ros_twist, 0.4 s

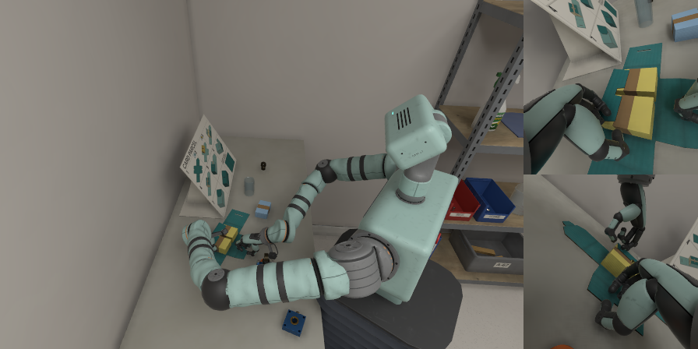R 448 131 1, 20 17 -97, 93 27 24, 6, tips 14 26 90, 15 52 91, 5 36 62. L 541 193 34, -26 -21 -94, -86 49 13, 15, tips 14 -20 90, 14 -58 91, 6 -37 63. Base. Camera -22 689 958, 46 -64 -62, -80 -60 3

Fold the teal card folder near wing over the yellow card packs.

right_twist: {linear: {x: 0.002, y: 0.000, z: 0.013}, angular: {x: 0.00, y: 0.00, z: 0.00}}
right_gripper: {position: 0.005}
right_thumb: {thumb_x: 0.000, thumb_y: 0.001, thumb_z: 0.004}
right_index: {index_x: 0.000, index_y: 0.000, index_z: 0.000}
right_middle: {middle_x: 0.000, middle_y: 0.000, middle_z: 0.000}
left_twist: {linear: {x: -0.001, y: 0.000, z: 0.000}, angular: {x: -0.01, y: -0.01, z: 0.00}}
left_gripper: {position: 0.021}
left_thumb: {thumb_x: 0.000, thumb_y: 0.000, thumb_z: 0.000}
left_index: {index_x: -0.001, index_y: -0.003, index_z: 0.001}
left_middle: {middle_x: 0.000, middle_y: 0.000, middle_z: 0.000}
cmd_vel: {linear: {x: 0.000, y: 0.000}, angular: {z: 0.000}}
